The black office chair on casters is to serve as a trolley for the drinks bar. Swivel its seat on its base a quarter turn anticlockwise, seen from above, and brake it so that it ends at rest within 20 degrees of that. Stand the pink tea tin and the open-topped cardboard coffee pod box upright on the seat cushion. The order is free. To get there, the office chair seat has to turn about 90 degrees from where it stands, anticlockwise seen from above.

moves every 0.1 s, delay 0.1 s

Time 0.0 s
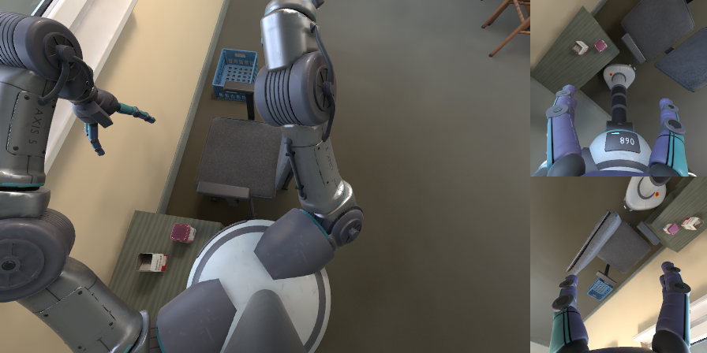C568 R507575352500600500421500439083t500450596i508549597m492549597e508560304 L436588305500600500579500561083t500550596i508451597m492451597e431568255

hold
R499501499 L499501499
R498502499500499500500 L497502497501499501500
R495504498500498500500 L495504495502498503500
R491506496500497500500 L492507492502497504500
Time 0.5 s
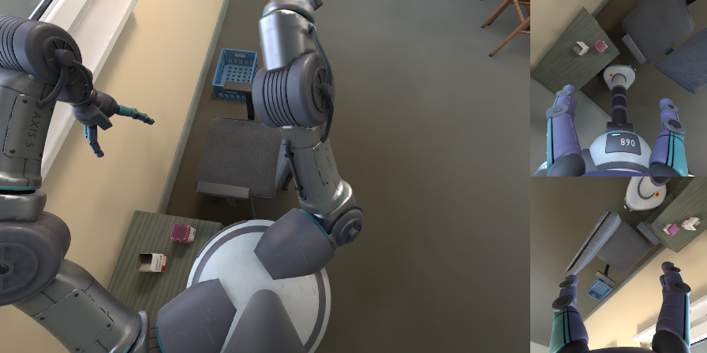C568 R507576352500600500421500439083t500450596i508549597m492549597e507560304 L435589305499600501578500562083t500550596i508451597m492451597e430568254

R488509494500495500500 L488511488503496505500
R485512493500494500500 L484513485504494507500
R481514492500493500500 L482515483505493509500
R478516492500493500500 L482517481505493509500
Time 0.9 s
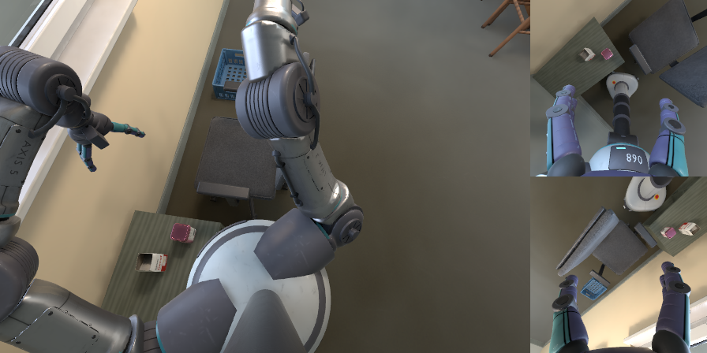C568 R500581349500600500427500432083t500450596i508549597m492549597e500560298 L428595299487599506572505569083t500550596i508451597m492451597e420567244

R477516493500492500500 L481518480505493509500
R478516493500492500500e489502488 L478518481505492510500
R479516493500492500500e493500488 L478518481505492510500
R479514492500492500500e495499488 L479519481506493510500
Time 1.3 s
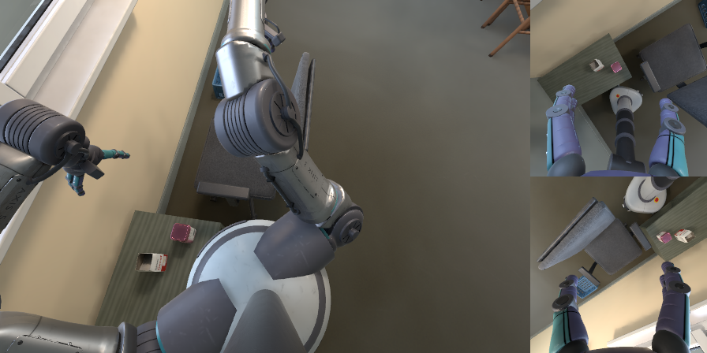C568 R490589346500600500436500423083t500450596i508549597m492549597e495561293 L419603290472595511563510577083t500550596i508451597m492451597e414568233

R479514491500492500500e497498489 L479519481506493510500
R479516491500492500500e497499490 L480518480505492510500
R478516492500492500500e494501492 L480519479505492510500
R478516492500492500500e495501494 L480520480506493510500
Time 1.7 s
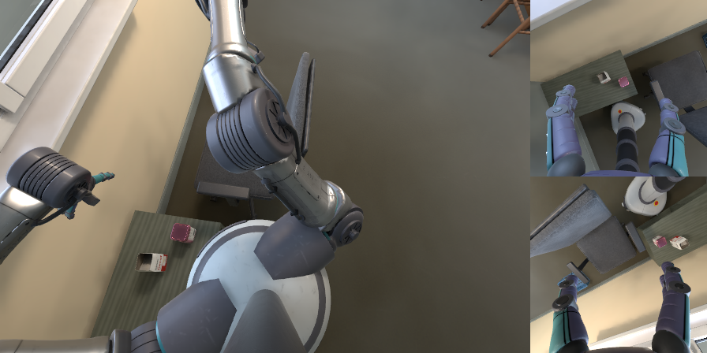C568 R480595342501600500446501416083t500450596i508549597m492549597e493561289 L410611281457589515552512585083t500550596i508451597m492451597e409571223

R478516492500492501500e498500495 L479520481506493510500
R478515491500492501500e499500496 L479519482505492510500
R478515491500492500500e498501498 L479519482505492510500
R477516491500492500500e498502499 L479519481505492510500
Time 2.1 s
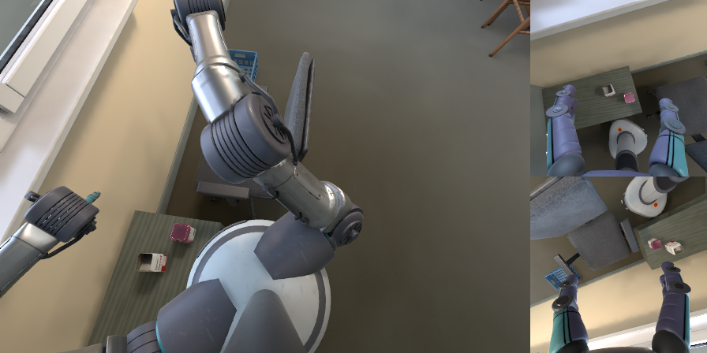C568 R471602338500600500456500410083t500450596i508549597m492549597e492562287 L400620273442580516540511591083t500550596i508451597m492451597e405576215

R477516491500492500500e497502500 L479519481505492509500
R478516491500492500500e496503501 L479518481505493510500
R479517492500492500500e496504502 L478519482506493510500
R479516492500492500500e495505503 L478520482506492510500
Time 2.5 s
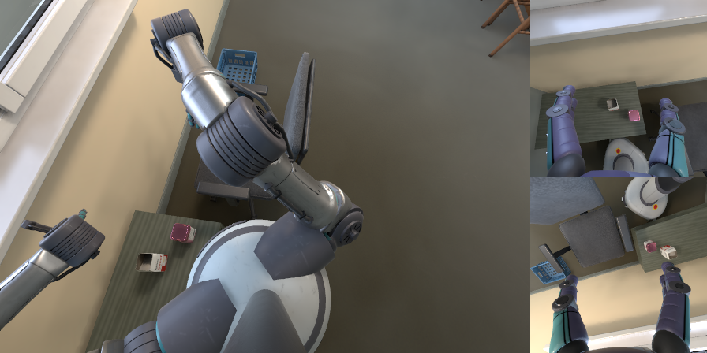C568 R462609335500600500466500406083t500450596i508549597m492549597e491562287 L392627266431571515530510595083t500550596i508451597m492451597e402582210

R479516492500492501500e495506504 L478519482505492510500
R478517492500492501500e494507505 L479519482505492510500
R479516492500493500500e494508505 L480518482505493510500
R481514493500493500500e494509506 L482516483505493509500
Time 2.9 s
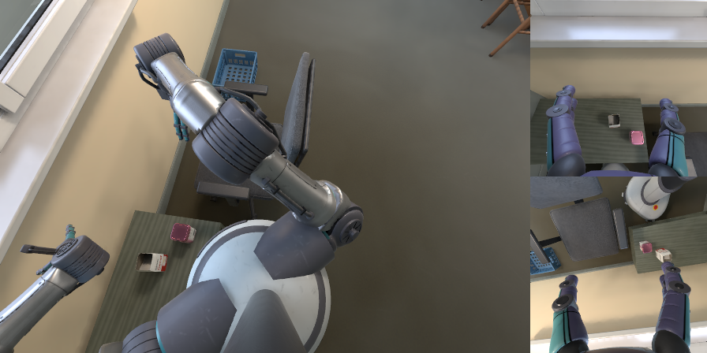C568 R452617330500600500479500402083t500450596i508549597m492549597e488566289 L382636257418557511516505599083t500550596i508451597m492451597e400592203

R484512495500494500500e494509505 L485513485504494507500
R487510496500495500500e495507504 L488511488503496506500
R491507497500496500500e497505503 L491508491503497505500
R494504498e498503503 L495504495502498503500
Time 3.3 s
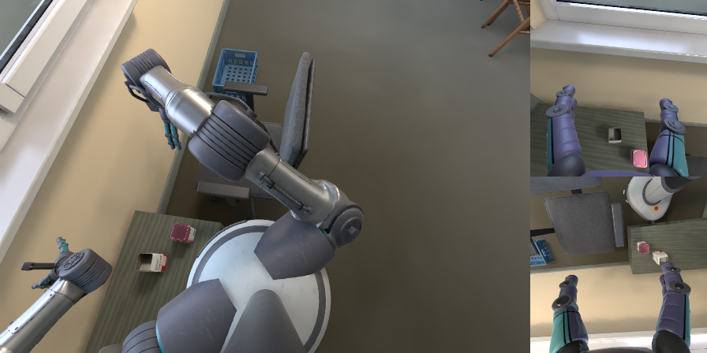C568 R446621328500600500487500401083t500450596i508549597m492549597e486569291 L376641251413548508509500600083t500550596i508451597m492451597e400597199

L497502497
R499500500
hold
hold
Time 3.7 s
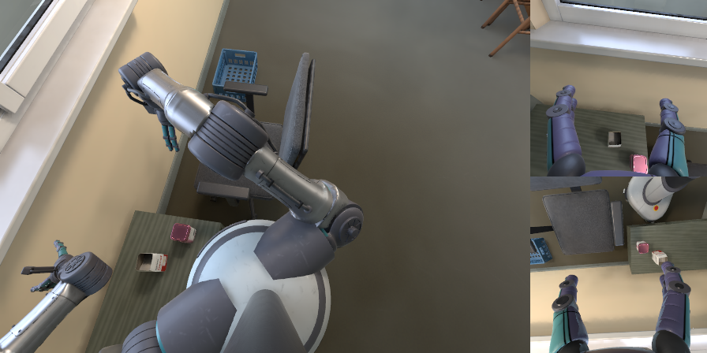C568 R445622328500600500487500401083t500450596i508549597m492549597e486570292 L375642250412547507508500600083t500550596i508451597m492451597e400598199

hold
R501501500 L501500500
R501503500e500503500 L501503500e500504501
R500506500e500507500 L500506500e500508501
R500510500e500511500 L500509500e500511501
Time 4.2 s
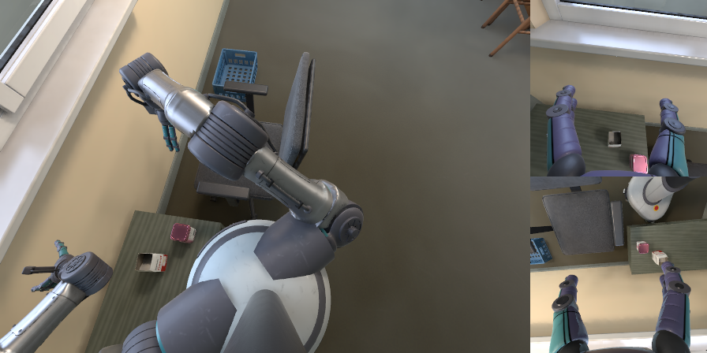C568 R445622328500600500487500401083t500450596i508549597m492549597e486570292 L375642250412547507508500600083t500550596i508451597m492451597e400598199

R500513500e501514500 L500513500e500514501
R500516500e501517500 L500516500e500517501
R500518500e500519499 L500519500e500519501
R500521499e500520499 L500522500e499520502
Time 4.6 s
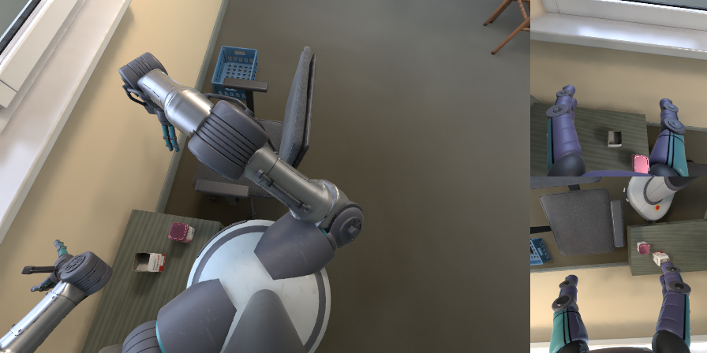C568 R445622328500600500487500401083t500450596i508549597m492549597e486570292 L375642251412547507508500600083t500550596i508451597m492451597e400598199

R501525499e500521500 L500524500e499521503
R501525500e500521500 L501524500e499522502
R500521500e500521500 L501521500e500521501
R500520500e500521500 L500520500e500521501
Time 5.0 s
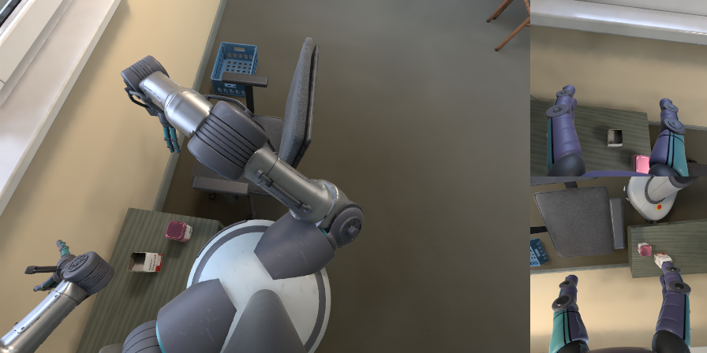C568 R445624328500600500487500401083t500450596i508549597m492549597e486569292 L375643251412547507508500600083t500550596i508451597m492451597e400597200

R500520500e500521500 L500520500e500521500
R501520500e500520500 L500520500e500521500
R501520500e500520499 L500520499e500520501
R500519500e500520500 L500519499e500520500
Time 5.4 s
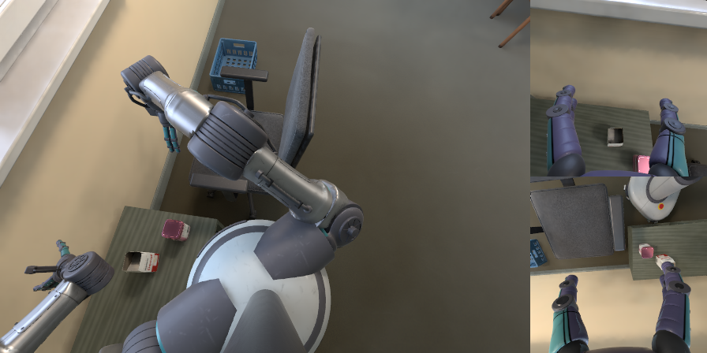C568 R445624328500600500487500401083t500450596i508549597m492549597e485570292 L375643250412547507508500600083t500550596i508451597m492451597e400598200

R500518500e500520500 L501518500e500520500
R500520500e500520500 L501520500e500521501
R500520500e500520500 L500520500e500520501
R500519500e500519500 L500519500e500520501
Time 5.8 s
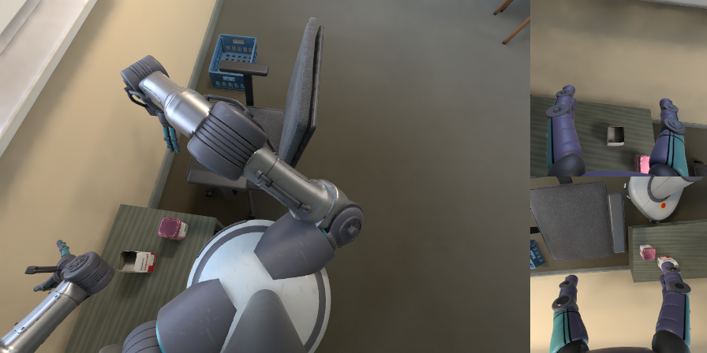C568 R445624328500600500487500401083t500450596i508549597m492549597e485569292 L375643250412547507508500600083t500550596i508451597m492451597e400597200

R501519500e500518500 L500519500e500519501
R501518500e501518500 L500517500e500519500
R500517500e501519500 L500517500e500519500
R500518500e500520500 L500518500e500520500
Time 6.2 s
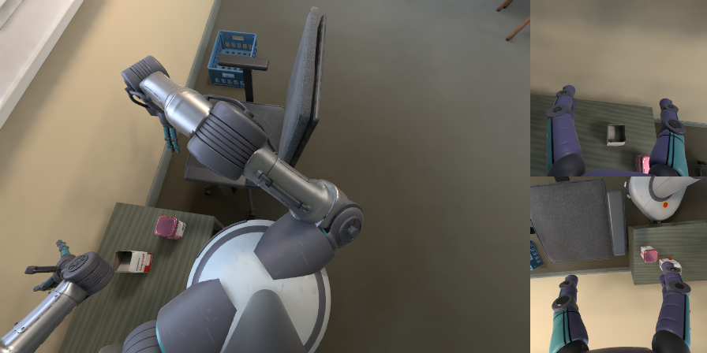C568 R445624328500600500487500401083t500450596i508549597m492549597e486570292 L375643251412547507508500600083t500550596i508451597m492451597e400598200

R500519499e500520499 L500519500e500520501
R500521499e500520499 L500521500e500520501
R500521500e500520500 L501521500e500520501
R500520500e500520500 L501520500e500520501
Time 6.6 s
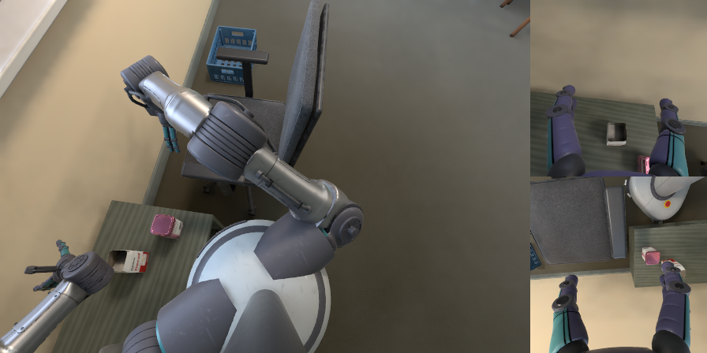C568 R445624328500600500487500401083t500450596i508549597m492549597e485569292 L375643251412548507508500600083t500550596i508451597m492451597e400597200

R500519500e500520500 L500519500e500520500
R501519500e500520500 L500519499e500520500
R501519500e501520500 L500519499e500521500
R500520500e500521500 L500520500e500521501
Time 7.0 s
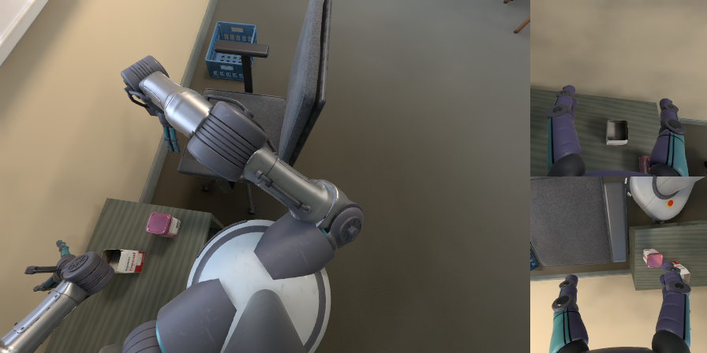C568 R445624328500600500487500401083t500450596i508549597m492549597e485569292 L375643250412547507508500600083t500550596i508451597m492451597e400597200

R500521500e500521500 L500521500e499521501
R500520500e500520500 L500520500e500521501
R500520500e500520500 L500520500e500521501
R500519500e500520500 L500519500e500520500
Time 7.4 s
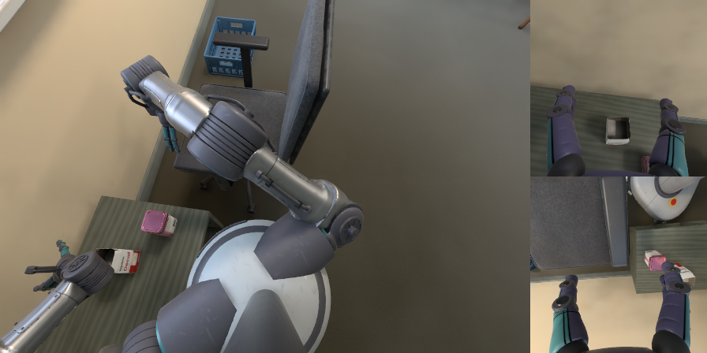C568 R445624328500600500487500401083t500450596i508549597m492549597e485570292 L375644251412547507508500600083t500550596i508451597m492451597e400598200

R500519500e500520500 L500518500e500520500
R501519500e501519500 L501518500e500520500
R501520500e500520500 L501520500e500520501
R500520500e500520500 L500521500e500521501
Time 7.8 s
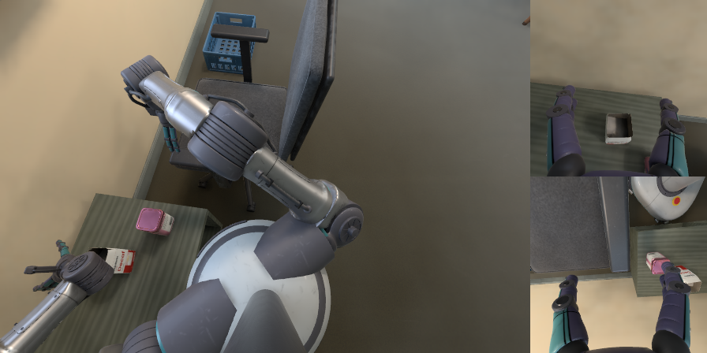C568 R445624328500600500487500401083t500450596i508549597m492549597e486570292 L375643251412548507508500600083t500550596i508451597m492451597e400598200

R500520500e500520500 L500520500e500520501
R500520500e500520500 L500520500e500520501
R500519500e500520499 L500519500e500520500
R500519500e500519499 L500519499e500520500
